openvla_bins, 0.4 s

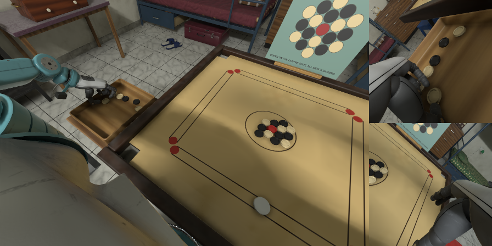R 397 119 248, 0 59 81, 67 -60 44, 96, tips 15 -12 123, 21 106 124, 4 106 125. L -343 -96 654, 0 59 81, -79 49 -36, 23, tips 16 -21 107, 17 -72 108, 7 -45 65. Camera 1141, 0 -59 -81

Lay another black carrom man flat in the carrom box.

128 128 128 128 128 128 255 128 128 128 128 128 128 128 128 128 135 104 92 128 128 128 60 128 128 128 128 128 128 128 129 134
